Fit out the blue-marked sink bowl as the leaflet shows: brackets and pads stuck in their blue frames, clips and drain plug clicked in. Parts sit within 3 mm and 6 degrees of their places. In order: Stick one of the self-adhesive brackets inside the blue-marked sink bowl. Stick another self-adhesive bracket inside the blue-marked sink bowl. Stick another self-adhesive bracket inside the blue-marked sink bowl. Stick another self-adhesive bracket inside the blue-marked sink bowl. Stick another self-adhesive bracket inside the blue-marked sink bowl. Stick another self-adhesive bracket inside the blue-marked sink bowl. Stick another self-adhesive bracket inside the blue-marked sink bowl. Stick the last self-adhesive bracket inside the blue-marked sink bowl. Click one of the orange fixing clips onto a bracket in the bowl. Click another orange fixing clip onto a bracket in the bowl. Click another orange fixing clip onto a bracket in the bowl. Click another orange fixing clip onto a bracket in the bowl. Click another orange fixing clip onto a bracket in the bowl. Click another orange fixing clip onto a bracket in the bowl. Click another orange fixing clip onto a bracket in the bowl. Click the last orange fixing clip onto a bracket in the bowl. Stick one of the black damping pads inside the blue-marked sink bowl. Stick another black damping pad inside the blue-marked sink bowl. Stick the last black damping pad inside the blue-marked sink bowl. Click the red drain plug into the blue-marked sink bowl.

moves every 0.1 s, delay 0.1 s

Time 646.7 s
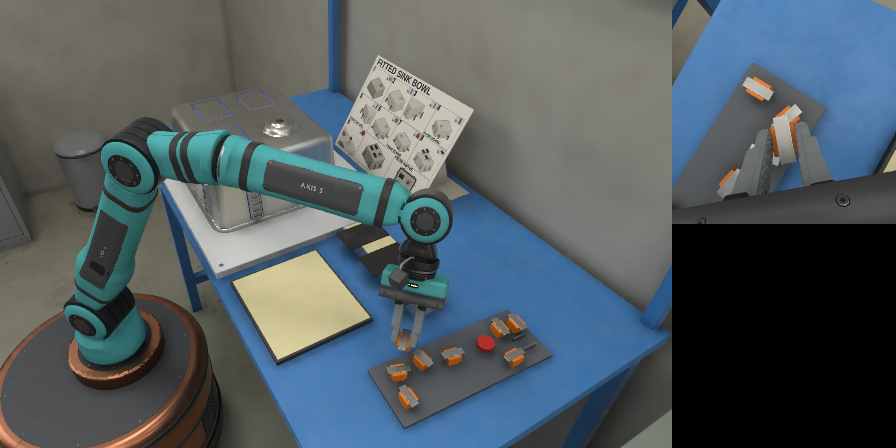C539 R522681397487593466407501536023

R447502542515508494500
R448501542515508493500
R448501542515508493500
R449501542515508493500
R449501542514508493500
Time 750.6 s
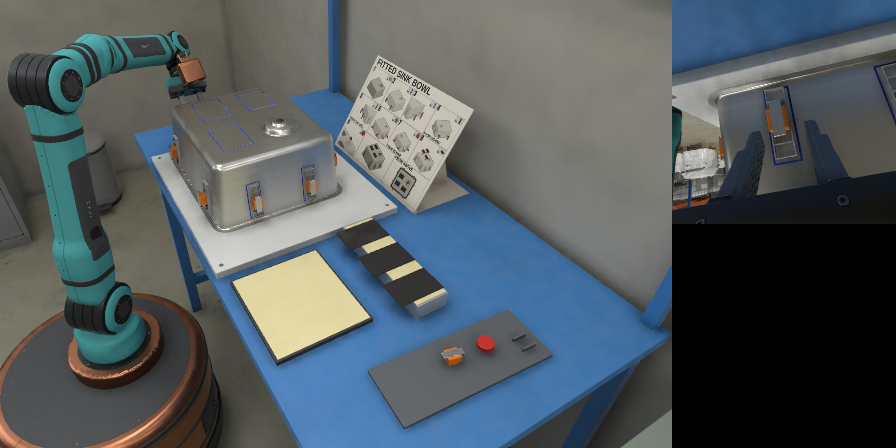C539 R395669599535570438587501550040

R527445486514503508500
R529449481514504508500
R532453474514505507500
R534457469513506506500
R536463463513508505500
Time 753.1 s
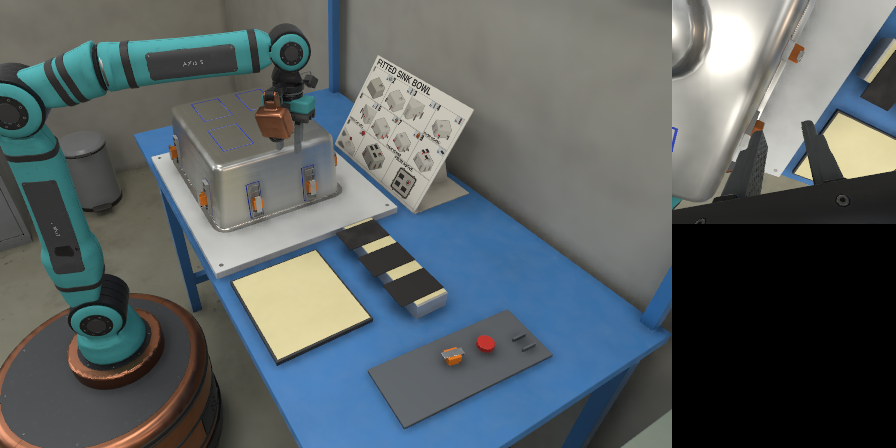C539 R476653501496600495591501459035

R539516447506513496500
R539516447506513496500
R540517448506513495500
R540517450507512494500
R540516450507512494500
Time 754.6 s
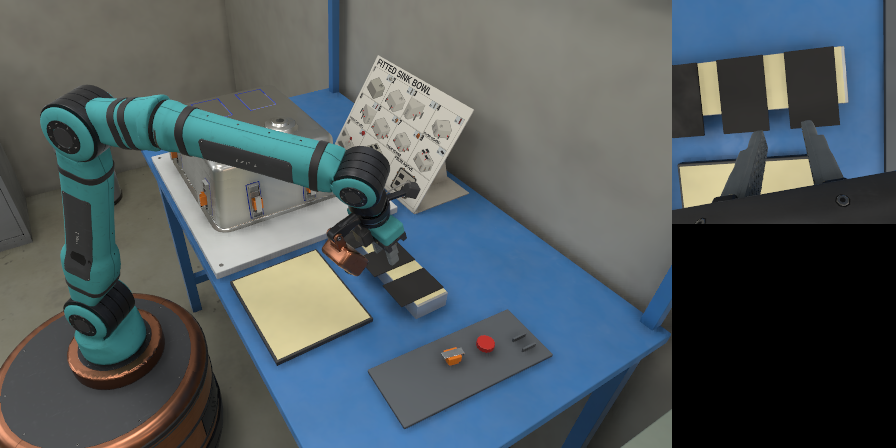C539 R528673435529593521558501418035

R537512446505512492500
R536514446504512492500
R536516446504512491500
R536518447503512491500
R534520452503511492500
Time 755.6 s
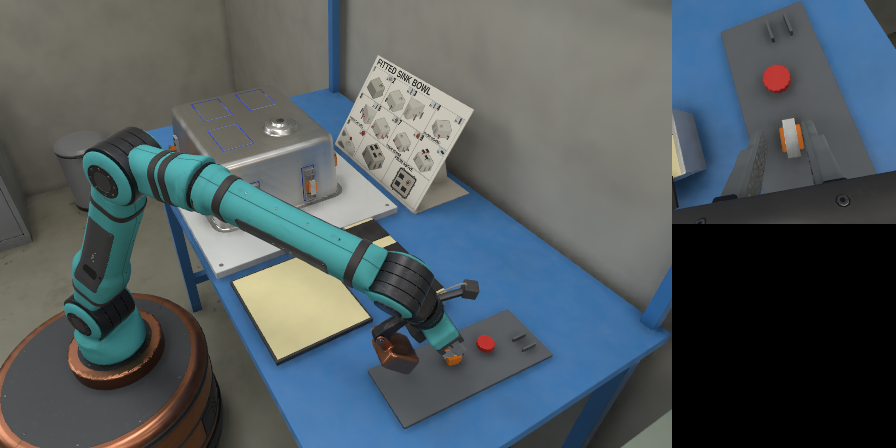C539 R555690397552583519532501405035

R501507500
hold
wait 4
R498498501
R498498502
hold
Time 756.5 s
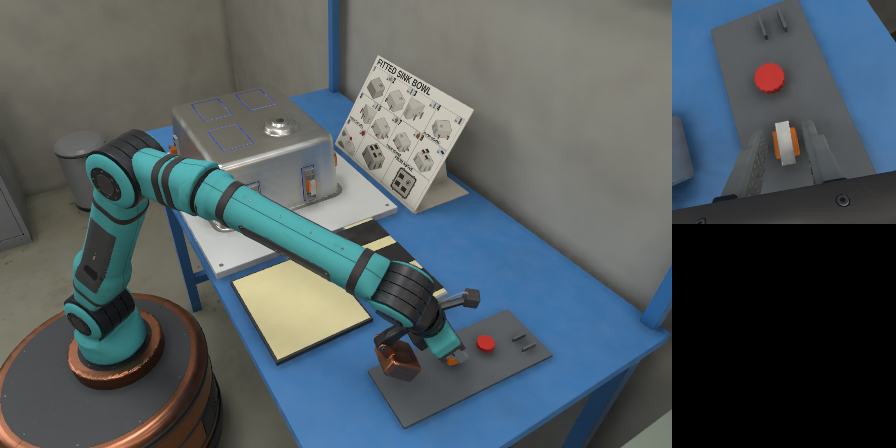C539 R555693397553583518532500405035

hold
hold
R497502500500501500500
R496506499
R496509500
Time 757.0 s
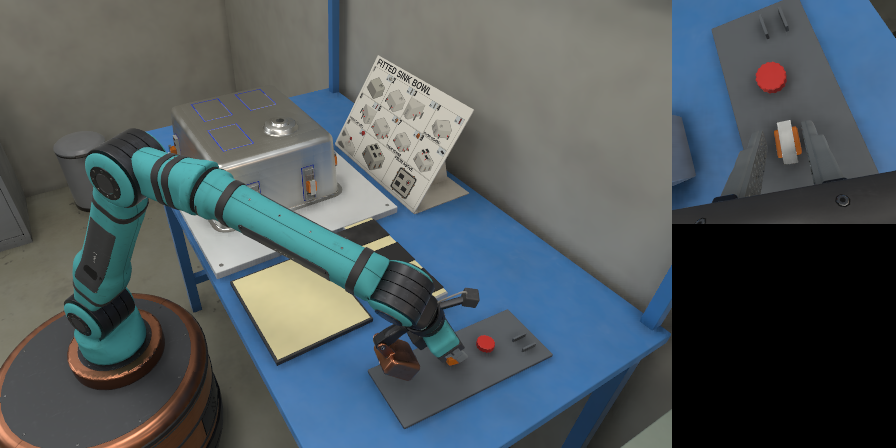C539 R555694398553583518531500405035

R498508500
R499506500
R499503500
hold
hold
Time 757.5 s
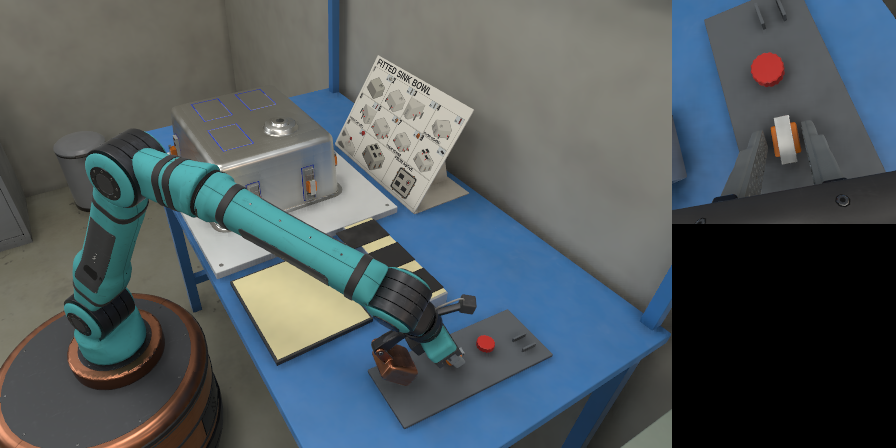C539 R555697398553583518531500405035

hold
R498498500500500500466
hold
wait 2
R499496500
R499492500
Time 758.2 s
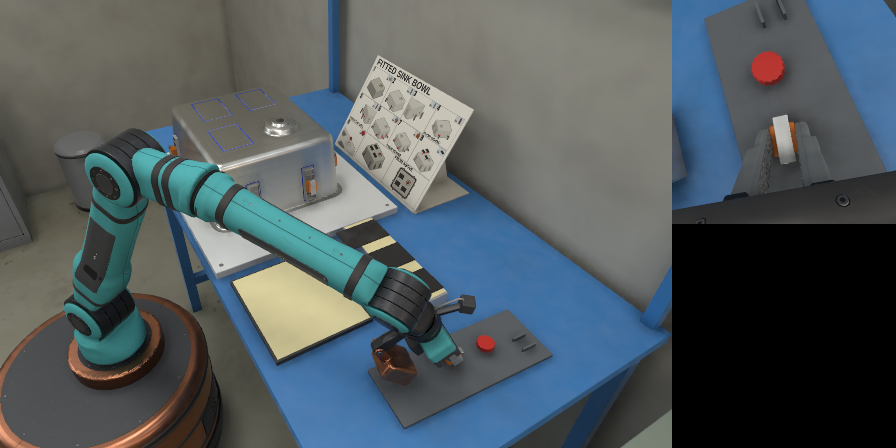C539 R554696398553583518531500405023

R499487500
R499483500
R499483500
R499484500
R499488500
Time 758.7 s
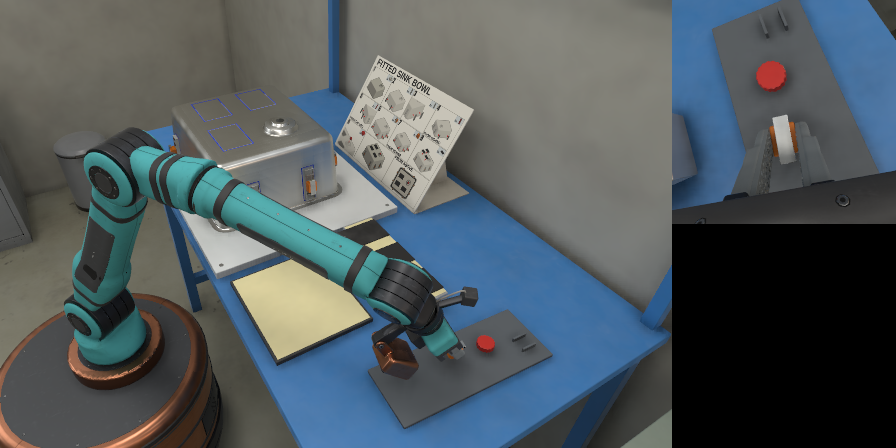C539 R555691398553583518531500405023

hold
hold
hold
R498492503
R498485509499499501500
R497478524498497504500
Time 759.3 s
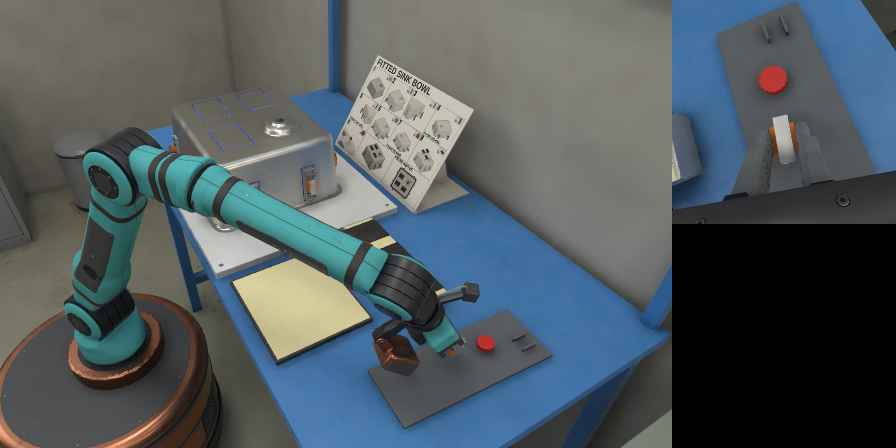C539 R555688398552583518531500405023

R496478539497495507500
R495481553497494510500
R493486560496493511500
R493489564495492512500
R492491566495491512500
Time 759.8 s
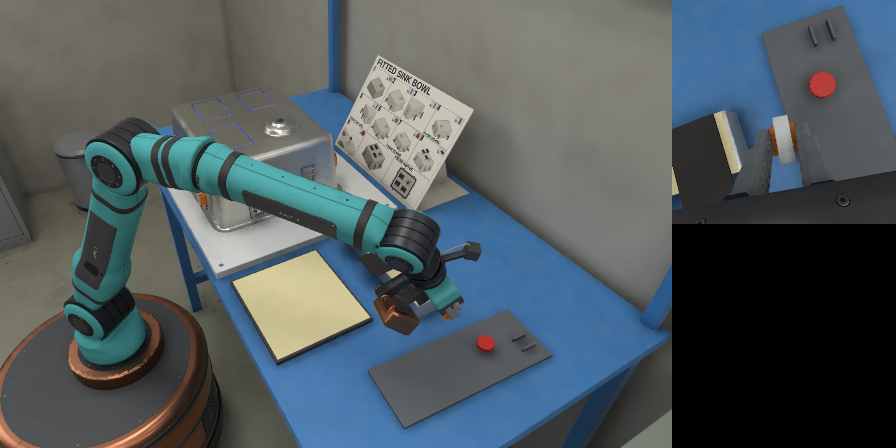C539 R553681418540590517539500408023

R491491565495490512500
R489493564495490512500
R487493563494490512500
R484493563493490512500
R482493562493490512500
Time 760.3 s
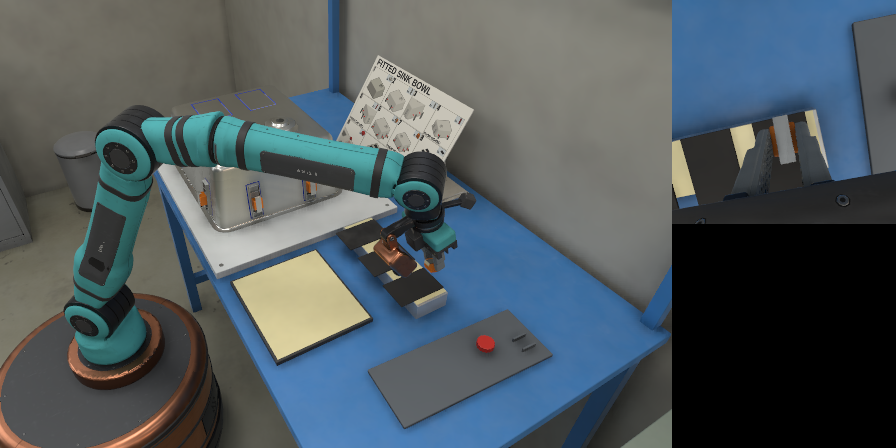C539 R549678447521597513552500414023

R480493561493490511500
R477492560493489511500
R474491561492488511500
R472491561492488510500
R471491560492488509500
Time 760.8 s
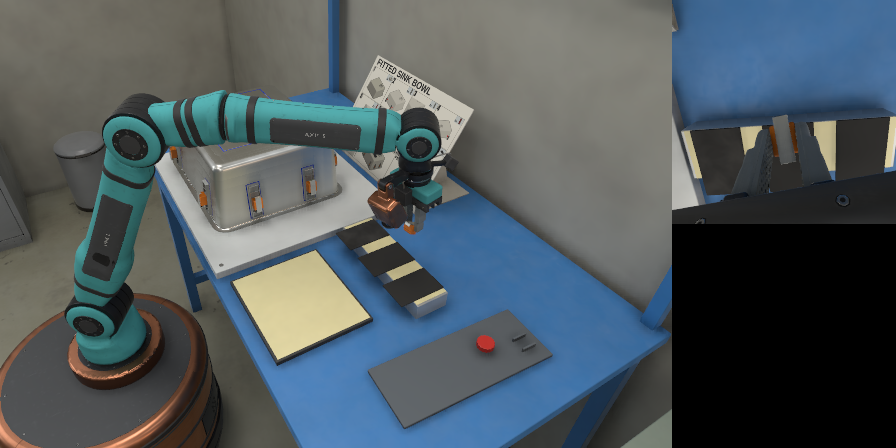C539 R538675477501600501567500426023

R469491557492488509500
R468491556492488508500
R467492556492487508500
R468490557492487506500
R469490557493487506500
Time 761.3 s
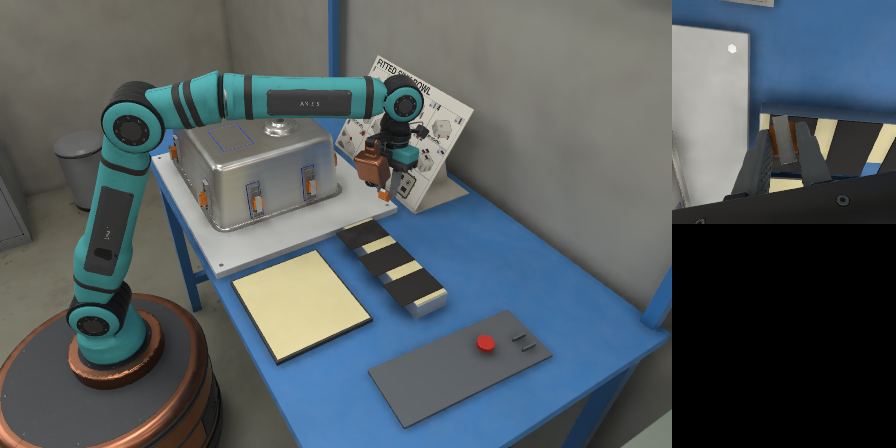C539 R525672500491599488579500438023

R470491556493488505500
R471495556494488505500
R471496557494487504500
R472495558494487503500
R473494558494487503500
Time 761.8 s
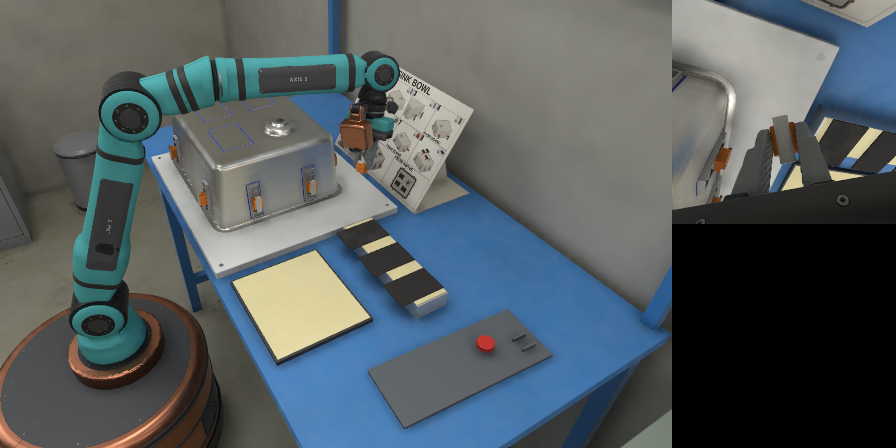C539 R511669528488596474590500457023

R474494558495488503500
R475496559495488503500
R477498560495488502500
R477499560495488502500
R478500560495488501500
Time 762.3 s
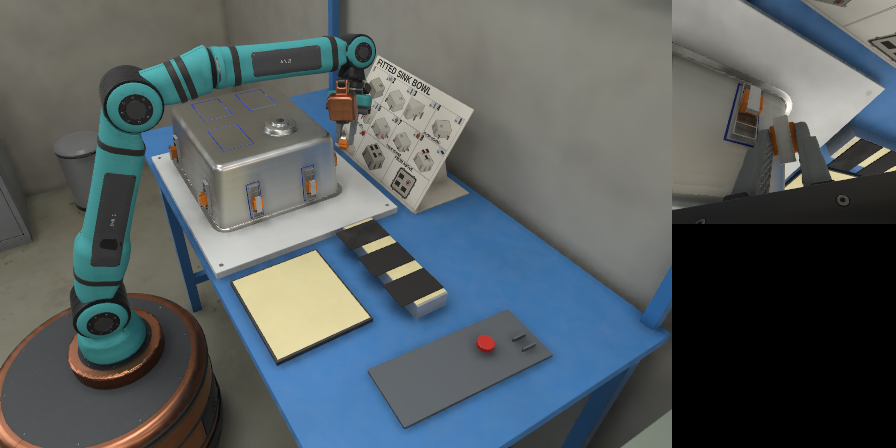C539 R502668552490593464596500473023

R477500559495488501500
R476499559495487501500
R474499559495487501500
R473500559494487501500
R472501559494488500500
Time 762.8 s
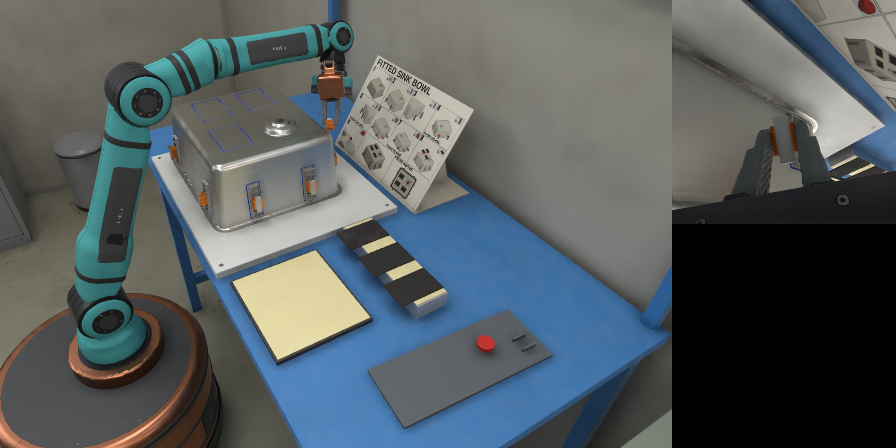C539 R490669581497589454600500495023

R470501557494488500500
R469502555494488500500
R467503553494487500500
R465504552494487499500
R462505549493487499500
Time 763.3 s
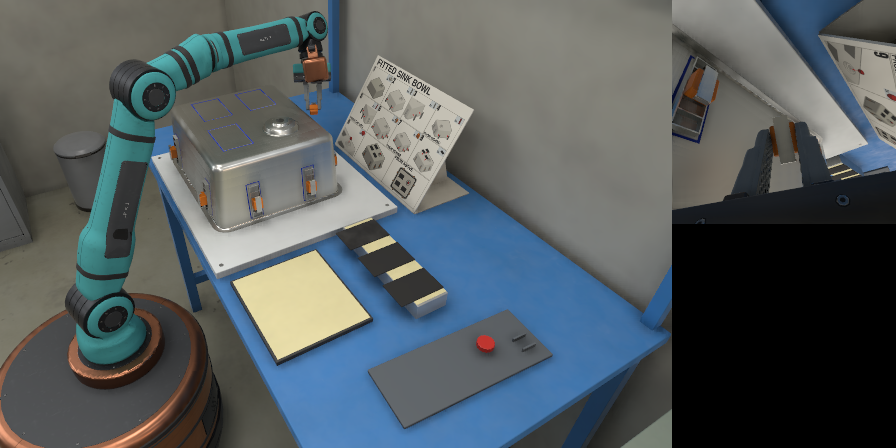C539 R477670606508584446599500514023

R459505546493487499500
R454507541492487498500
R449509535492487498500
R443511526491488497500
R441511517491488497500
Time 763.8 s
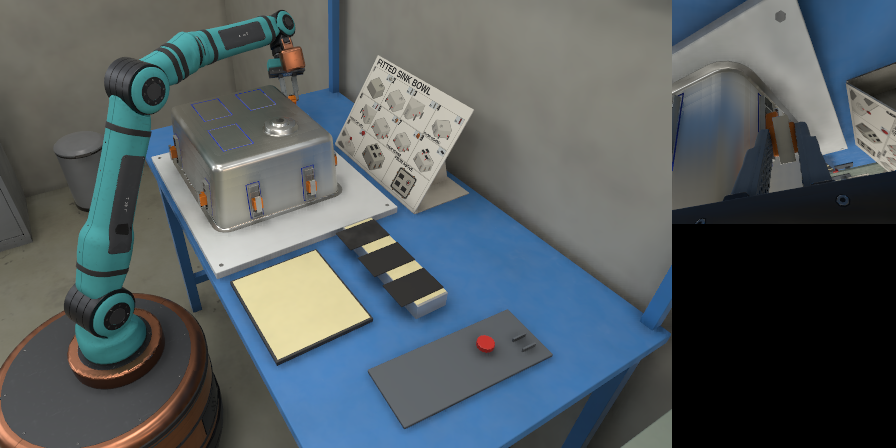C539 R458673623521576439595500532023

R439511506491489496500
R440511497491490496500
R445511487492492496500
R453511480492494497500
R468510473494495498500
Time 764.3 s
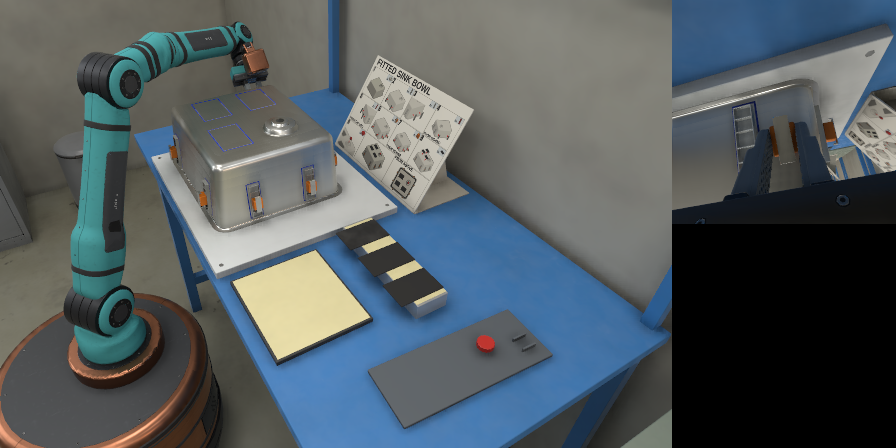C539 R430679623537564433588499548023

R482508471496497498500
R495504475
R501502483499500500500
hold
hold
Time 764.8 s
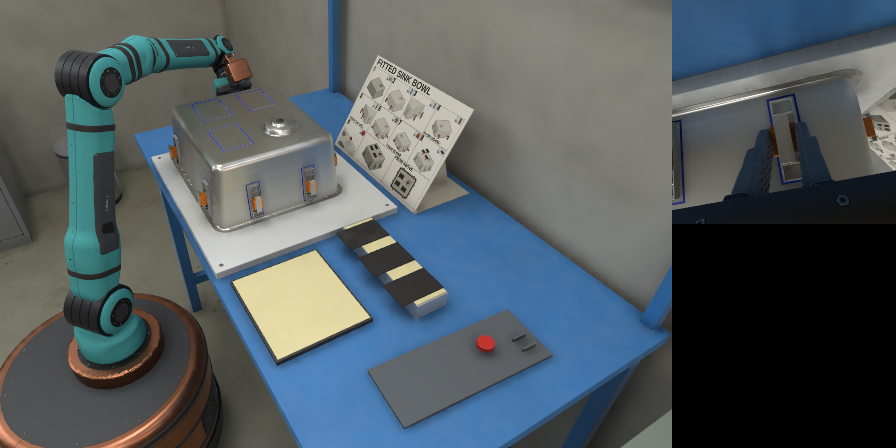C539 R426682614540561432586500550023

hold
R500498498
hold
hold
hold
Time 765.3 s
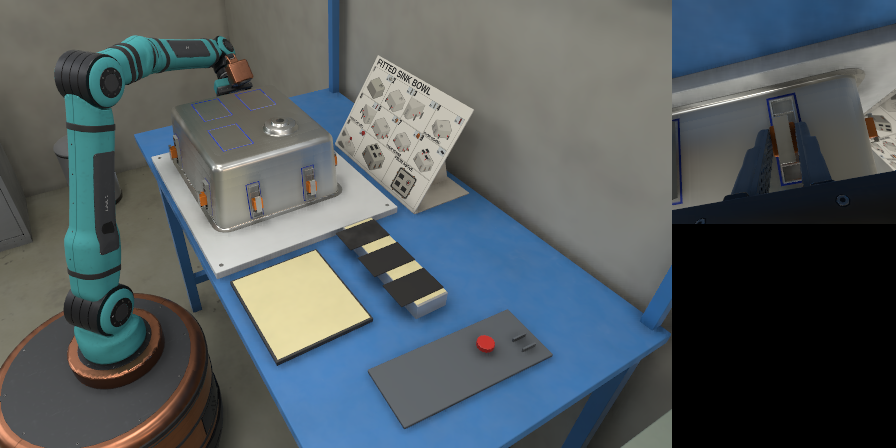C539 R426682614540561431587500550023

R500499498
R500499497
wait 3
R502501498
R504502496
hold
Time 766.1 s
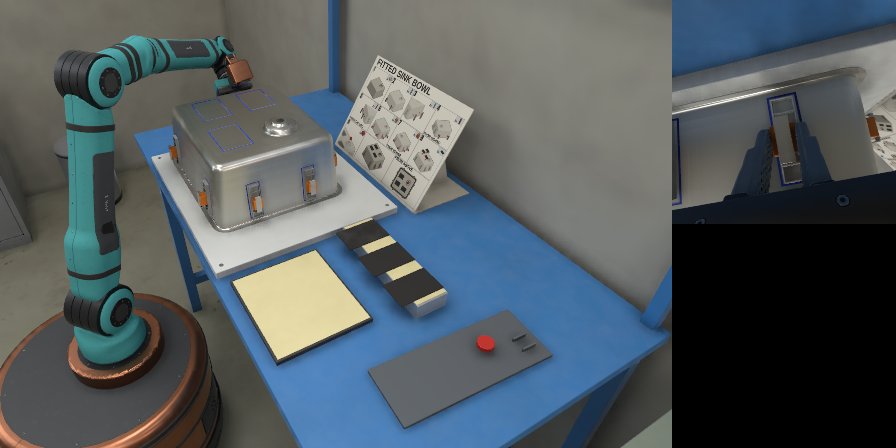C539 R427683613540561431587500550023

hold
hold
hold
R500499498501500500506
hold
R501499496
